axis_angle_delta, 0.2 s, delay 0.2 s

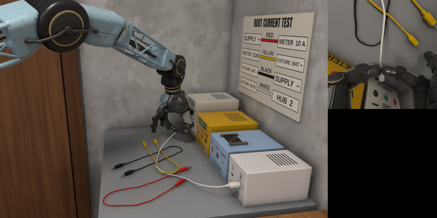R 989 249 854, 19 13 -97, -36 93 6, 0, tips 0 -14 158, 30 94 176, 0 9 161, -30 95 176. Camera 390 -631 1261, 50 82 -28, 85 -52 0

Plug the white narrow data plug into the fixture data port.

position: -3.9 -9.4 1.8; rotation: 0.02 -0.03 -1.00 15.6; thumb: 0.0 0.8 -0.4; index: 0.0 0.0 0.0; middle: 0.0 -1.3 -0.8; ring: 0.0 0.0 0.0
